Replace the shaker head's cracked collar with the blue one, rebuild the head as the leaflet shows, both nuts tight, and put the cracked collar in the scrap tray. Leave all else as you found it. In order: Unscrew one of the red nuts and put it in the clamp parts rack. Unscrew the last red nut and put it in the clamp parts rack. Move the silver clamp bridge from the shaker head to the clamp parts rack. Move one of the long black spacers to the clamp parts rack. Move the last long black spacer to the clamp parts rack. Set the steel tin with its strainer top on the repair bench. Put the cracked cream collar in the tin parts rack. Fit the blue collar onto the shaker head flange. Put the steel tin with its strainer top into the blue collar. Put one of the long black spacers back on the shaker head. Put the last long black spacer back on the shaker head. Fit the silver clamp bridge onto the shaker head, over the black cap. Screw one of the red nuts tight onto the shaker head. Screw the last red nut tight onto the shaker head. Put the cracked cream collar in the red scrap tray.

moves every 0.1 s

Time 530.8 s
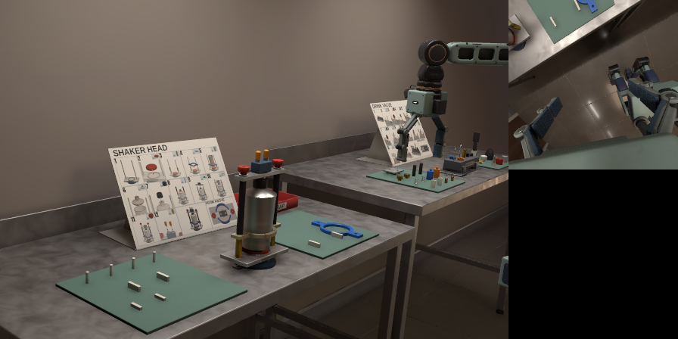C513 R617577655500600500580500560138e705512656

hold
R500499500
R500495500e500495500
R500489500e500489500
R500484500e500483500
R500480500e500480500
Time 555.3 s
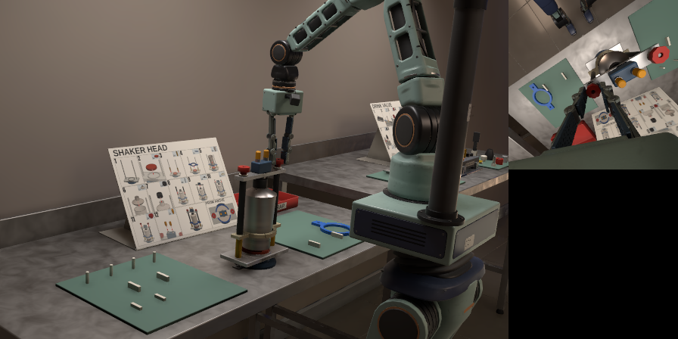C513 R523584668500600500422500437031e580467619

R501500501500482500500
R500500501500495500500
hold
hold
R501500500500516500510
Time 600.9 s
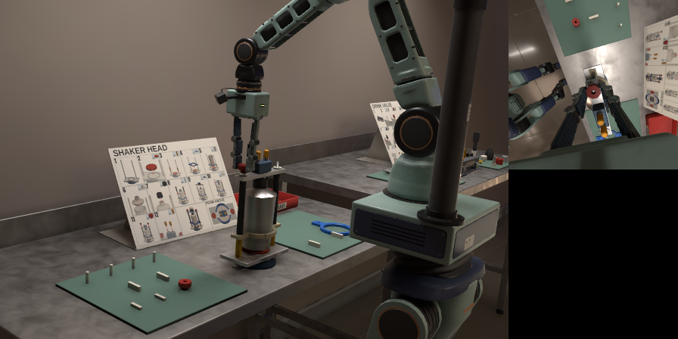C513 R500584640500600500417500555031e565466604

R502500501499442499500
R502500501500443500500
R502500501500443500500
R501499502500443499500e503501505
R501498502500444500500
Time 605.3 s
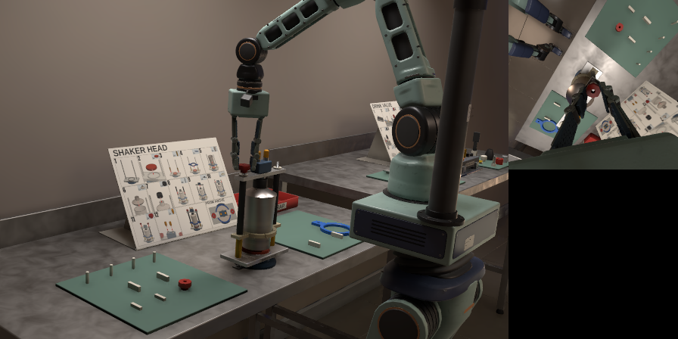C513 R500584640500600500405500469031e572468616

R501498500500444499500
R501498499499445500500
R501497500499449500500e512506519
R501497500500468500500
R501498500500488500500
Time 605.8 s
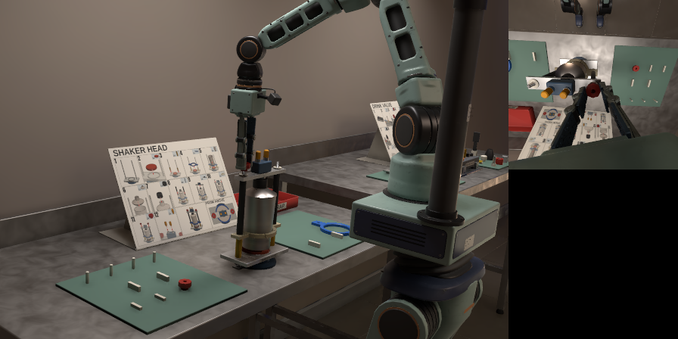C513 R500583640500600500465500406031e576470623

hold
hold
R501490500e505501504
R500480498500502499500e509499503
R496478493500510500500e504496495
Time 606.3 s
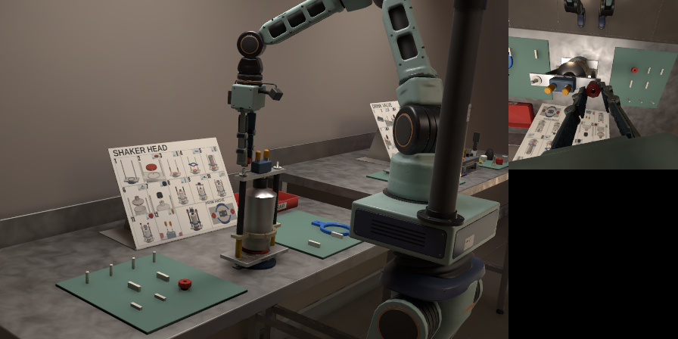C513 R500580640500600500467500406031e578470624

R489482486500521500500
R480491475500536500500
R474500466500548500500
R473506464500553500500
R474509466500555500500
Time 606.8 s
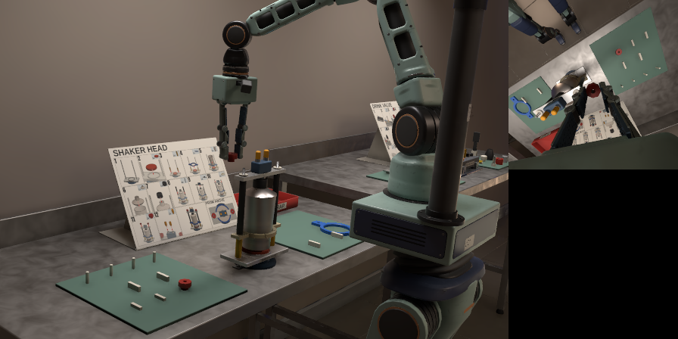C513 R490575626501600500413501450031e570469616

R479515471500555501500
R483521477500555501500
R489528484500555500500
R493535489500556500500
R495540493500556501500
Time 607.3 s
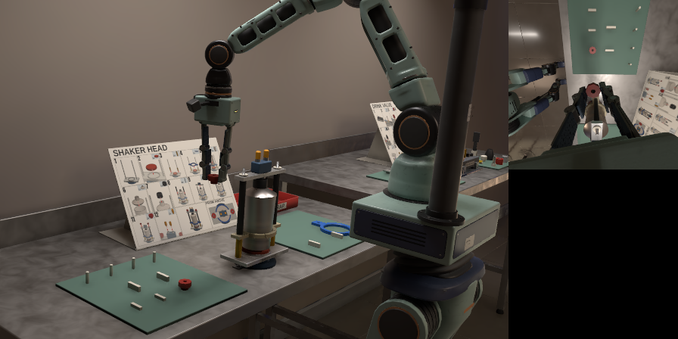C513 R483588614501600500413501550031e557472610

R498540496501554501500
R499542497501556500500
R499543496500556500500
R498542496500554501500
R499542497501554501500
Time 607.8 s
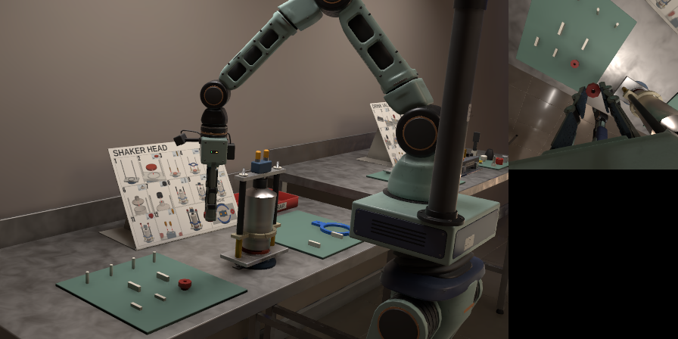C513 R482609612501600500488501599031e543479606

R499546497501552500500
R499549497500545500500
R500552498500531500500
R500550499501516501500
R500542499
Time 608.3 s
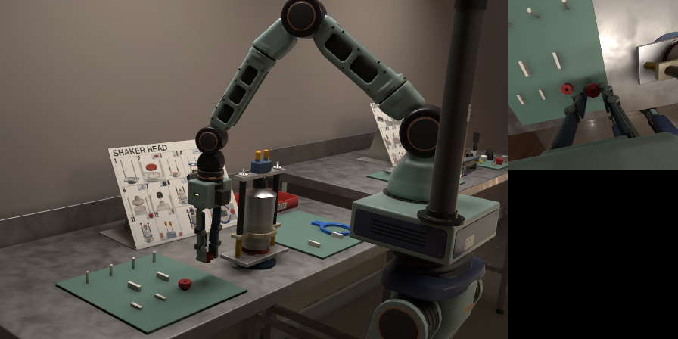C513 R481635611501600500561500579031e527494602

R500532500500501501500
R500519500
R500511500
hold
hold
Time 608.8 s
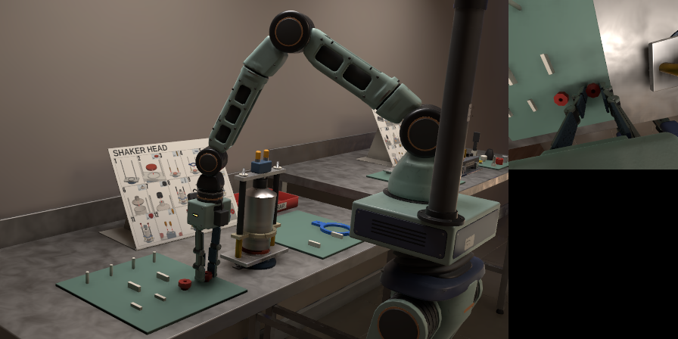C513 R481648611500600500563500577031e523501603

R500501500500500500515
hold
hold
hold
R501498500
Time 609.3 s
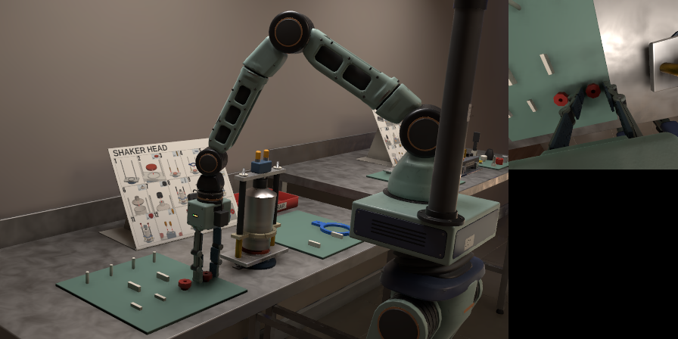C513 R481648611500600500564500577046e523501603

R500491500
R500480500
R500465500
R500453500
R500447501
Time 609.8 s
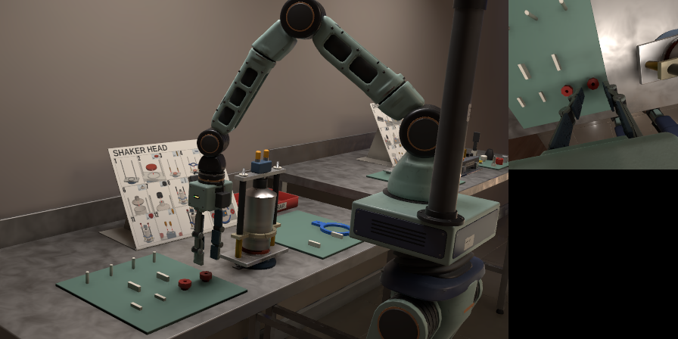C513 R481633611499600500564500577046e530491601

R501448501
R501446502
R502447503
R502447504
R502447504
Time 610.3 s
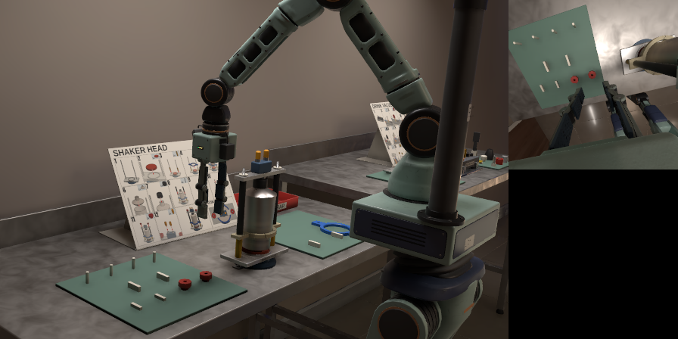C513 R482604612499600500564500577046e546475597

R502447504
R503448506
R508449512
R514454519500500499520
R520463527
